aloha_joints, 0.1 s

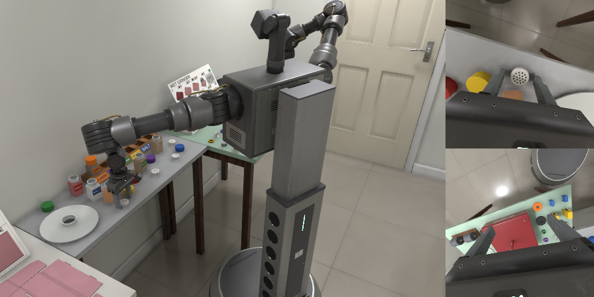R joints -36 130 32 137 -60 14 145, 371 -369 262, 0 0 -100, -31 95 0, 110. L joints 75 81 -108 109 -59 -12 143, 327 535 22, 0 0 -100, -47 88 0, 60. Torso joints 754. Base. Camera -904 927 996, 70 -51 -51, -59 -81 0
[1.308, 1.418, -1.884, 1.905, -1.036, -0.218, 2.497, 0.54, -0.622, 2.263, 0.565, 2.388, -1.042, 0.243, 2.537, 1.00, 0.754, 0.000, 0.000, 0.000]

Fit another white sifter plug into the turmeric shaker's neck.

[1.308, 1.416, -1.883, 1.906, -1.037, -0.218, 2.500, 0.20, -0.623, 2.263, 0.565, 2.388, -1.042, 0.243, 2.537, 1.00, 0.754, 0.000, 0.000, 0.000]
